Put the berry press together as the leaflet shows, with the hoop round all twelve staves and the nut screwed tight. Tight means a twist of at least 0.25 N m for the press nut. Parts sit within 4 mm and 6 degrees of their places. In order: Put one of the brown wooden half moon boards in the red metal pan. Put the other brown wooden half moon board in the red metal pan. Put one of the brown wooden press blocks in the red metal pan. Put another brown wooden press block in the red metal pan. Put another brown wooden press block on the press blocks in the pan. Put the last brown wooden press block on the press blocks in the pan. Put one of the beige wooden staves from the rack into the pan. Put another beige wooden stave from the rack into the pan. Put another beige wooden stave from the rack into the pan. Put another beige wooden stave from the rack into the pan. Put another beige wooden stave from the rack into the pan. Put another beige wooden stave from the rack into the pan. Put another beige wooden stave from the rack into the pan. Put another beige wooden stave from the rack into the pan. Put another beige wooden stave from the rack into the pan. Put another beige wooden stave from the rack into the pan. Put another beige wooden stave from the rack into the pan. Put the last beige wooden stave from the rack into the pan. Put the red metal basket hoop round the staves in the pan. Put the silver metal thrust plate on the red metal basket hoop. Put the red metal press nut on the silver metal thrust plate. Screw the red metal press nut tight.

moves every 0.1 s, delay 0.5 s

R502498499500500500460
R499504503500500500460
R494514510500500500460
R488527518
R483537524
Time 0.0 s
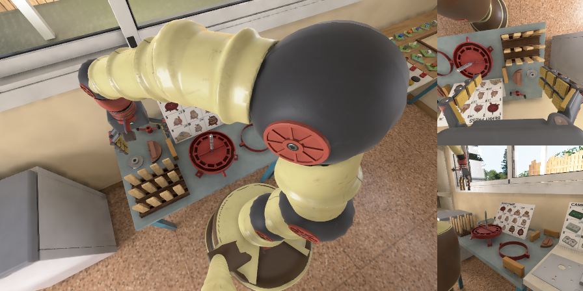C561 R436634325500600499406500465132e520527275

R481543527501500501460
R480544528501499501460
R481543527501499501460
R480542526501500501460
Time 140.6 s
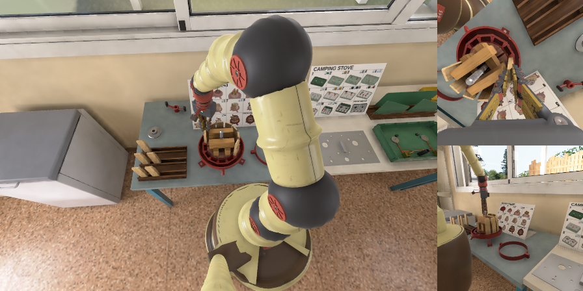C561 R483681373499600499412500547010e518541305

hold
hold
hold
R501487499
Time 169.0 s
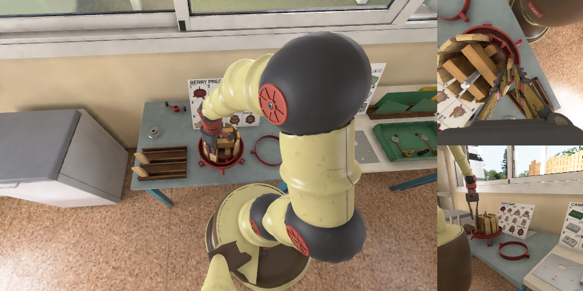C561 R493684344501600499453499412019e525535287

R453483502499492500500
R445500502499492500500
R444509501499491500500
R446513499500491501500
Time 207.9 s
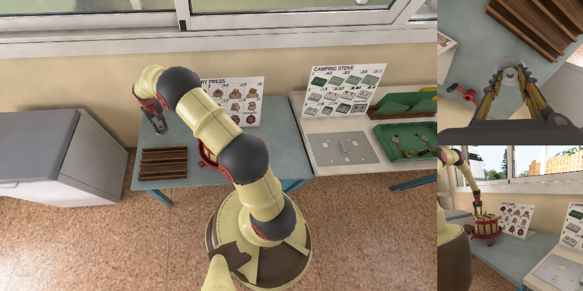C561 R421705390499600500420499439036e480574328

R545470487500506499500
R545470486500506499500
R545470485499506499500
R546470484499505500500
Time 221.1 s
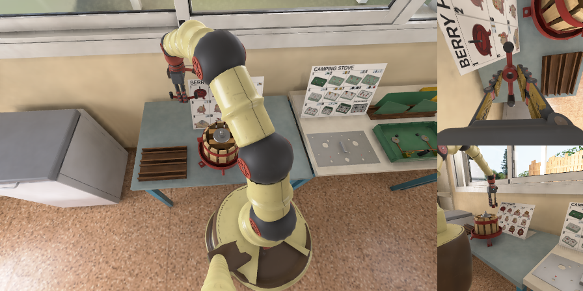C561 R459672411500600500500500400036e503556328

R541489459499486499500
R541490459499486499500
R539491460499487499500
R537493461499487499500
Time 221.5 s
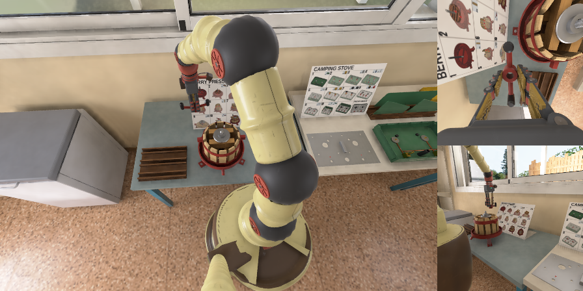C561 R475668393500600501520501402036e514544313

R532494466499489500500
R527495472500491500500
R520496480500493499500
R514497486499495499500
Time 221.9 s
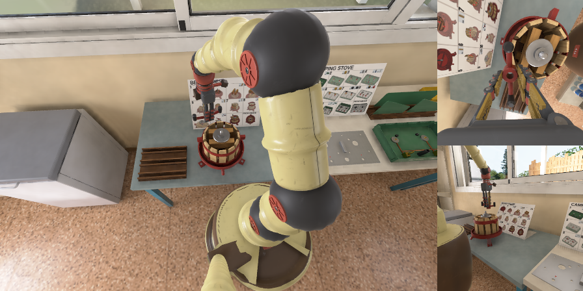C561 R491665377500600501539500408036e523536298

R507497493
hold
hold
hold
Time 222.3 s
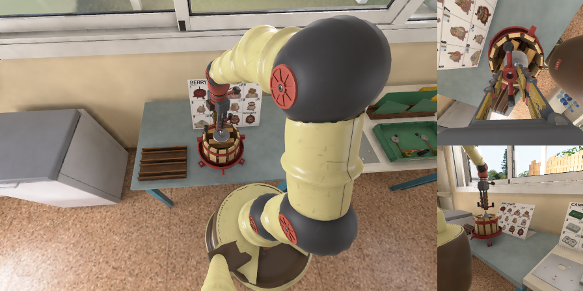C561 R502664366500600501551501414036e529532287

hold
hold
R501498500
hold
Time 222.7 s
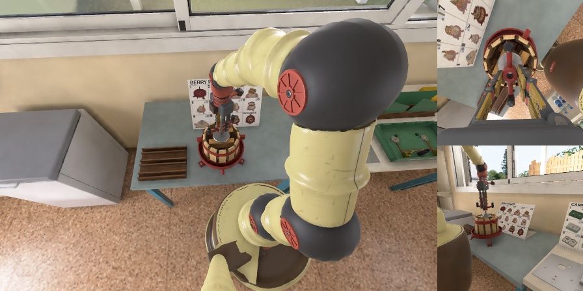C561 R504664364501600500553499415036e530532286

hold
hold
hold
R502499498
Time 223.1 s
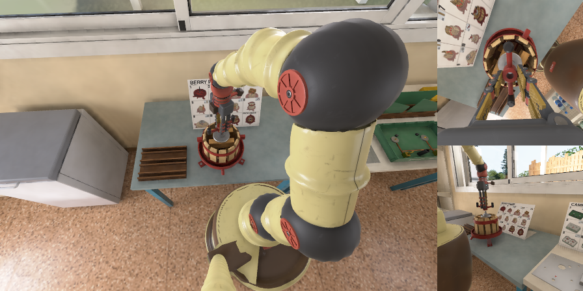C561 R503664364501600500553500415036e530532286

R502502498
R502504498
R501504499
R501503499
R501503499
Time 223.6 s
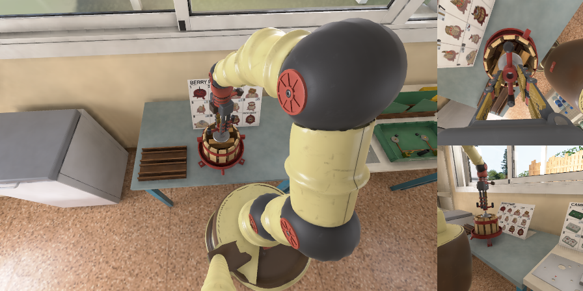C561 R504664364501600500553500415036e530532286

R501503499
R501503499
hold
hold
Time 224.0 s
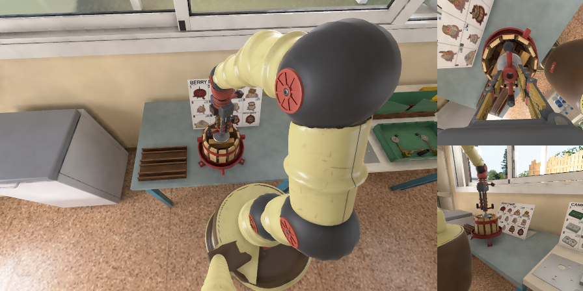C561 R504667363501600500553499415036e529533287

R501502499500523500500
R501503499500546500500
R501503500500557500500
R502503500500558500500
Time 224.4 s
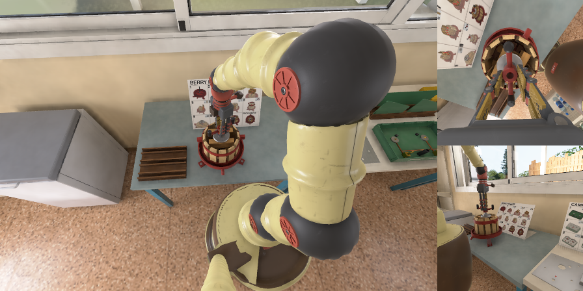C561 R504668364501600500553500415036e529533288

R502503500500559500500
R502503499500559500500
R503503499500559500500
R503503499500555500500
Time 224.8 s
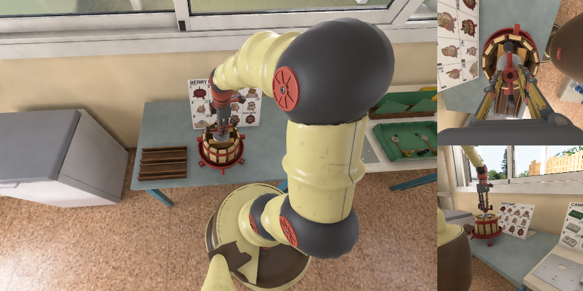C561 R503668364501600500504500400036e529533289

R503503499500535500500
R503502499500514500500
hold
hold
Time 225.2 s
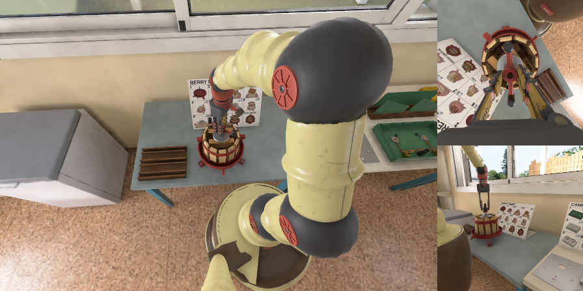C561 R502668363500600499428500431036e529533289

R502498499
hold
hold
hold
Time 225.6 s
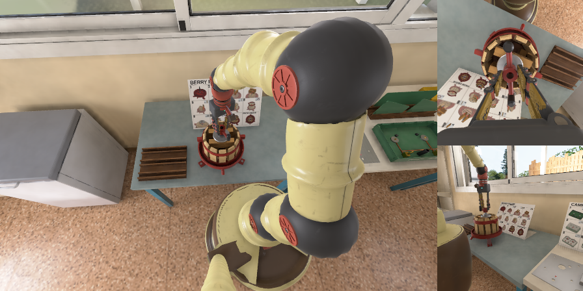C561 R502668364500600499410500456036e529533289

R501497499
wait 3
R502497499500500500540
R502498499500500500540
R502498499500500500540
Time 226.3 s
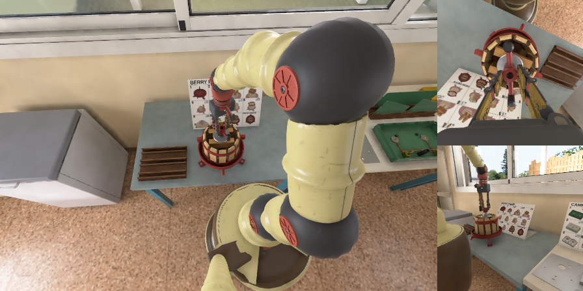C561 R502668363500600499410500456036e529533288

R501498499500500500540
R501498499500500500540
R501499499500500500540
R502499500500500500540
R501499500500500500540
R501499499500500500540
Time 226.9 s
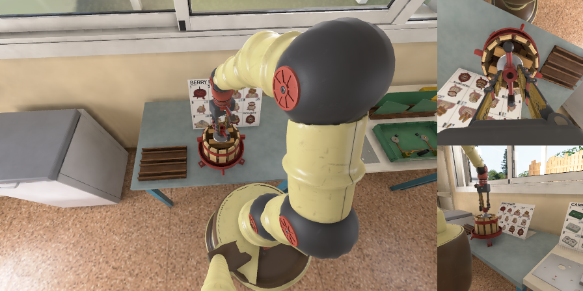C561 R502668363500600499410500456037e529533288

R501499499500500500540
R501499499500500500540
R501498499500500500540
R501498499500500500537
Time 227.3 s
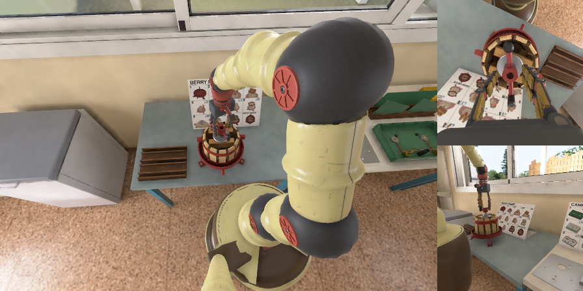C561 R502668363500600499410500456069e529533288

hold
hold
hold
hold
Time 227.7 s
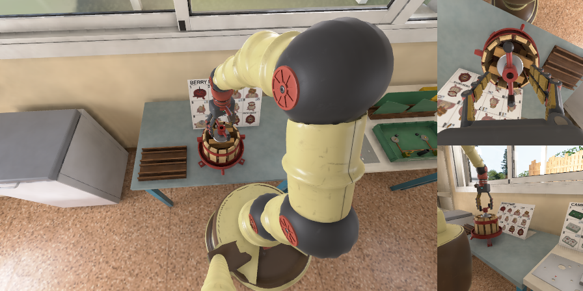C561 R502668363501600499410500456104e529533288

R502501494
R504504486
R501506478
R495505474
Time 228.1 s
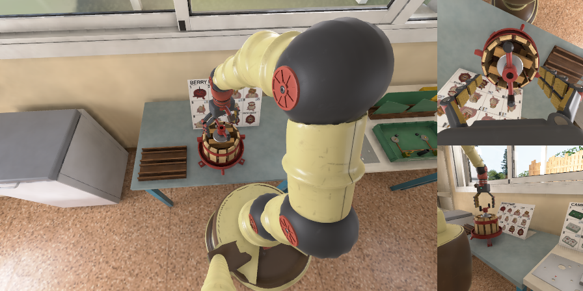C561 R502668363501600499410500456132e529533288

R489505474
R486504477500500501500
R486503480
R489500483
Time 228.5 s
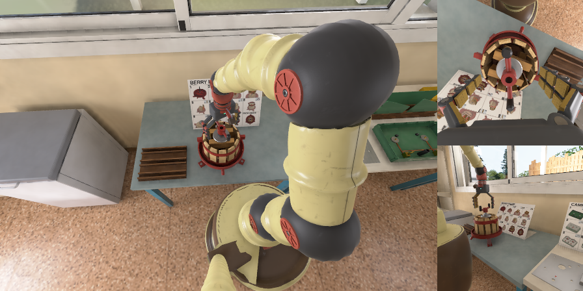C561 R502670358501600499410500456132e529533285

R488499485
R485500485
R478500488
R470500493
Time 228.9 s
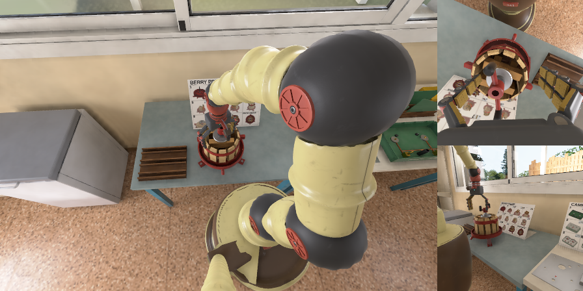C561 R497672349500600500410500456132e529532281

R465499505
R463498518
R472498531500499501500
R487499540500498501500
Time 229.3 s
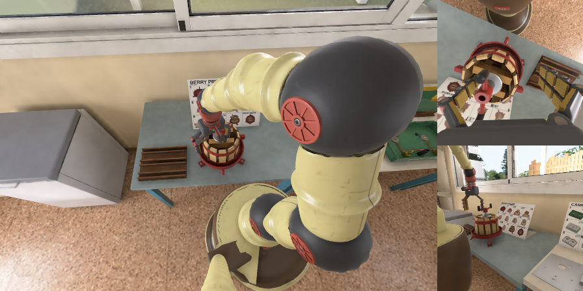C561 R489672343500600499410500456132e528532279

R508499541500497501500
R526498536500496501500
R539498522501496501500
R547500507501495500500
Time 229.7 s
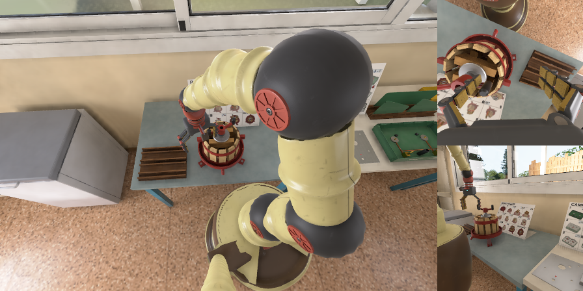C561 R476672350501600499410500456132e521534288

R546501488501494500500
R540500472501494499500
R526499459501494499500
R511499453500493499500
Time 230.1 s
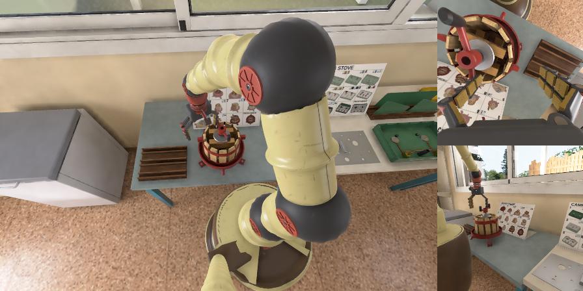C561 R484673364500600498412499452131e522536295

R492499455500492499500
R478500460500492499500
R468499473499492500500
R462499488499491500500
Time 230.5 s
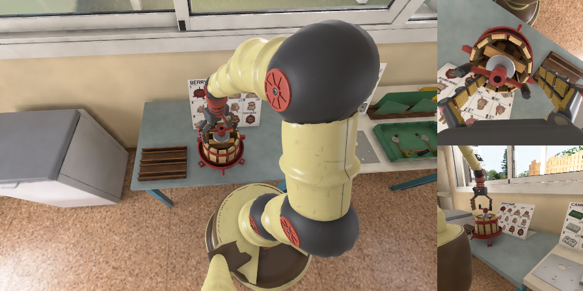C561 R499673355499600499417499444132e528533285

R464499508499490500500
R471500523499489501500
R487500534499489501500
R504499539499489501500
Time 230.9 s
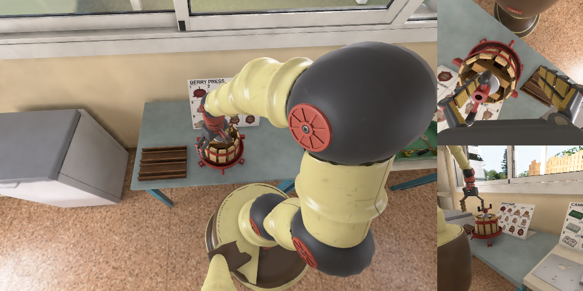C561 R491673340501600500424501435132e530532277

R523498535500489501500
R538497528501489501500
R548498513501489501500
R552498496501489500500
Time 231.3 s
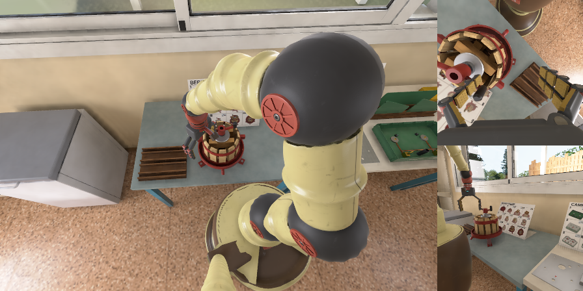C561 R480674347501600499435500424132e523534286

R547498478501488499500
R538498464501488499500
R522499456501488499500
R507500452500489499500
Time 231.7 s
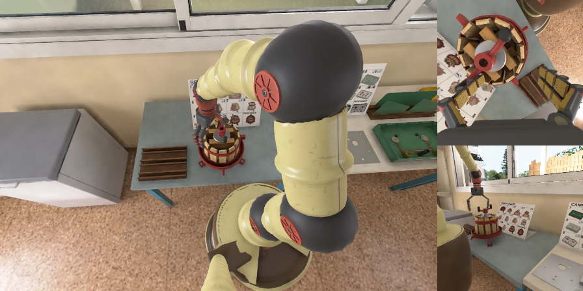C561 R494674358499600499448498414131e526534290

R489501458500489499500
R475501469499488499500
R466500486499488499500
R464499503499488500500
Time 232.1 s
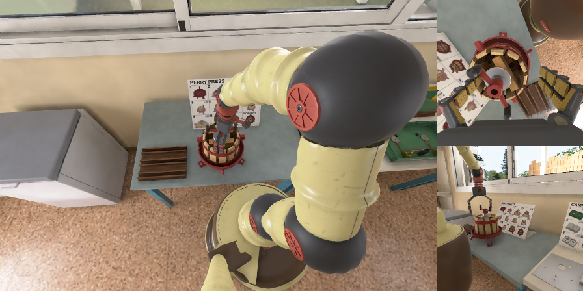C561 R509674346499600500464500407132e533532277

R470499519499488501500
R480500532499489501500
R496500540500489501500
R514500543500489501500
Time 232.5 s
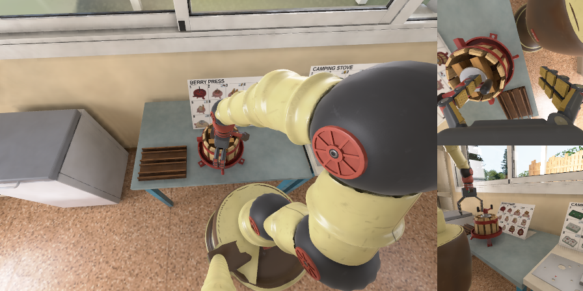C561 R500674334501600500480501402132e533531272

R531499535501490501500
R544498524501491501500
R551498507501491500500
R552499491501491499500
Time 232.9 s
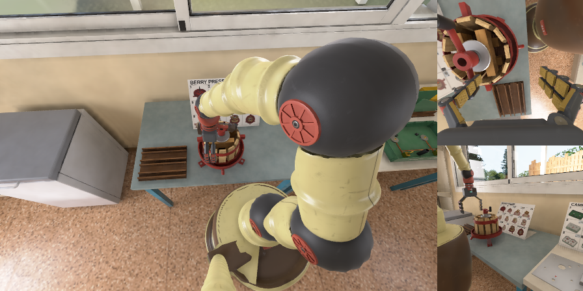C561 R492675346501600499497499400132e527533283

R542500475501492499500
R529499463501493499500
R511498457501493499500
R494498456500493499500
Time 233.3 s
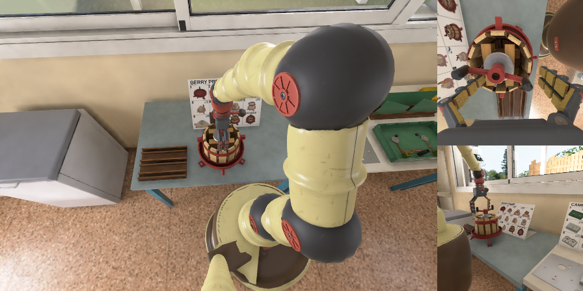C561 R508675356499600499512499401132e530533286

R478499466500494499500
R465501480499494499500
R460501499499495500500
R462500516499496500500
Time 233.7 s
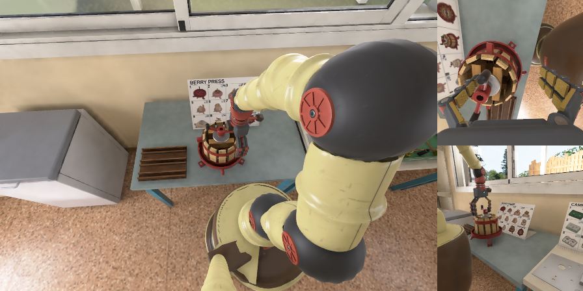C561 R520675344499600500523500403132e535531273

R472499530499496501500
R483499540
R500499543500498502500
R517499541
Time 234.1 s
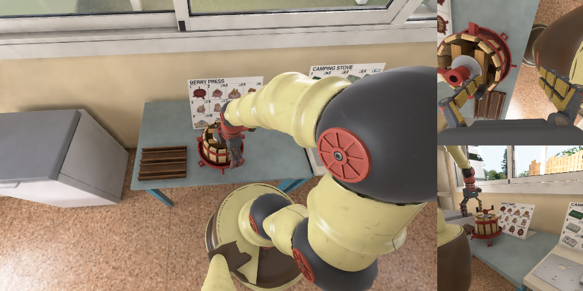C561 R507675336501600501531500405132e534531271

R530499529
R535499515
R533499502
R527499494501500499500
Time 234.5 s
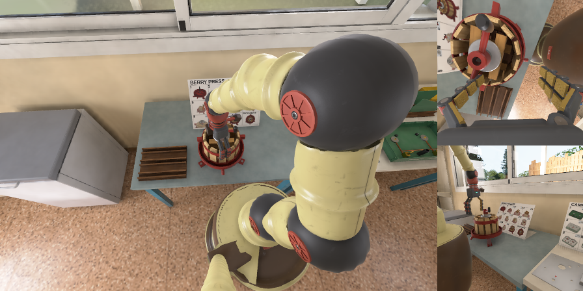C561 R500676350501600499535499406131e529533284

R519499492
R512499493
R506499496
hold
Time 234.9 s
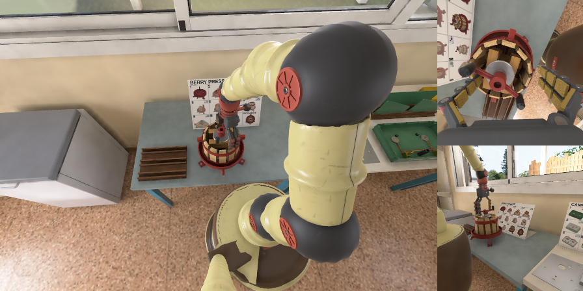C561 R512676358499600499536500407132e531534287

hold
hold
R501498497500502500500
R501498495500506500500
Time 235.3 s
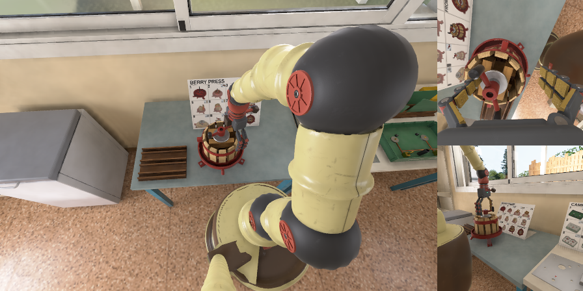C561 R518676356500600500536500407132e533533285

R500499494500508500500
R500499493500508500500
R501499493500507500500
R501499492500507500500
R500499492500507500500
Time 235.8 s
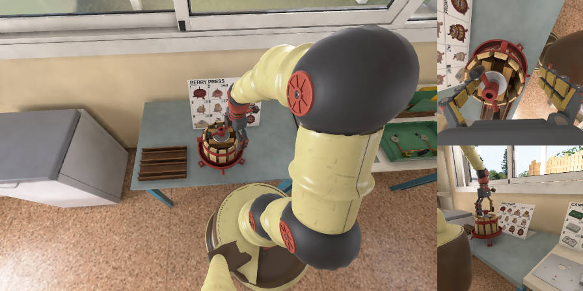C561 R518676355501600500534500406132e533533284

R500498492500508500500
R500498491500507500500
R501498490500507501500
R501498489500507501500
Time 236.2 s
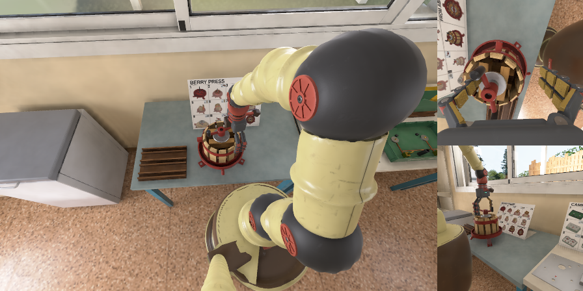C561 R518676353501600500523500403132e533532282

R503498499500499500500
hold
hold
hold
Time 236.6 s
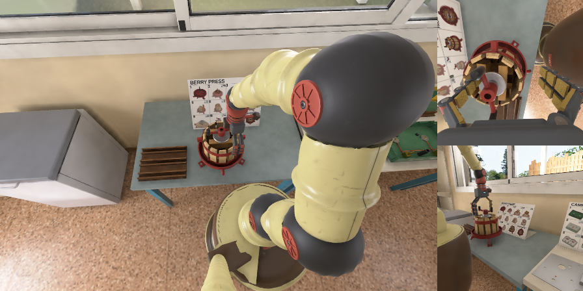C561 R517676351501600500513500401132e533532280

hold
hold
R499490505500501500500
R496479510
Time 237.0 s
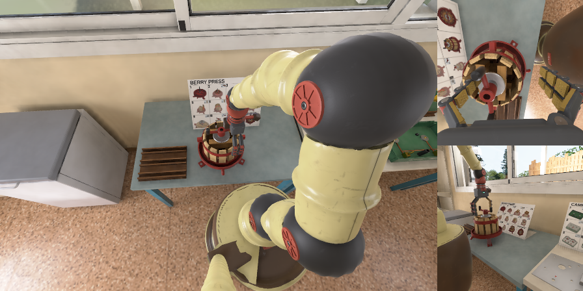C561 R517676351501600500513500401132e533532281

R496462510
R497451504
R499444501
R500446500
R501453501
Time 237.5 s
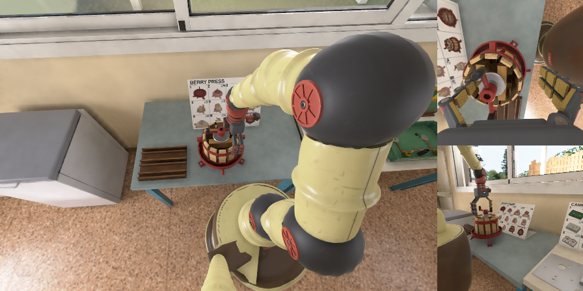C561 R516673353501600500512500401132e533532281

R501462500
R501472499
R501480499
R502490498
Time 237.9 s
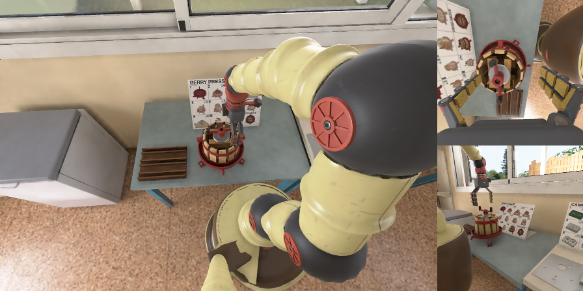C561 R515654355501600501512501401132e536528269

R502496499
R501499499
hold
hold
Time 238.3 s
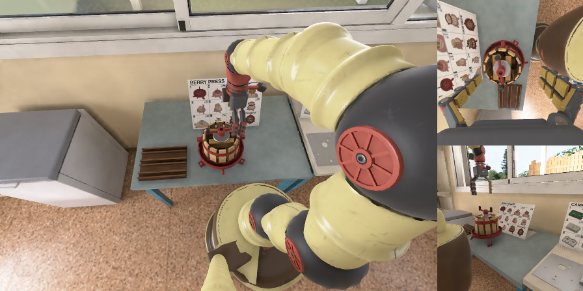C561 R515639355501600500512500401132e537527263

hold
hold
hold
hold
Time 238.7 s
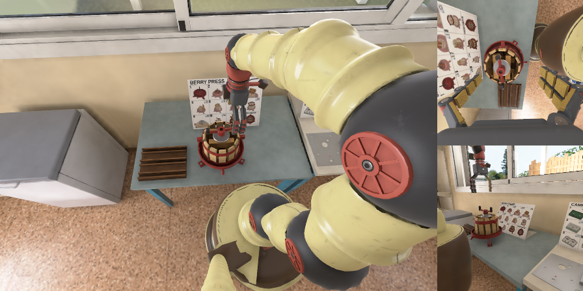C561 R515638355501600500512500401132e537527263

hold
hold
hold
hold
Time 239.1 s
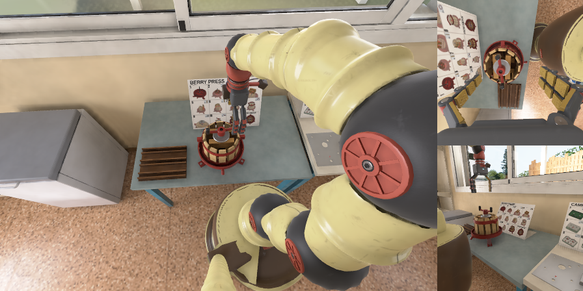C561 R515638355501600500512500401132e537527263

hold
hold
hold
hold
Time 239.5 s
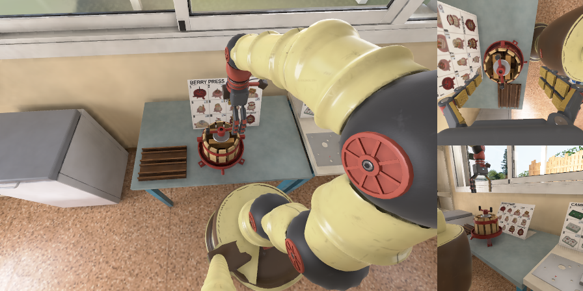C561 R515638355501600500512500401132e537527263

done
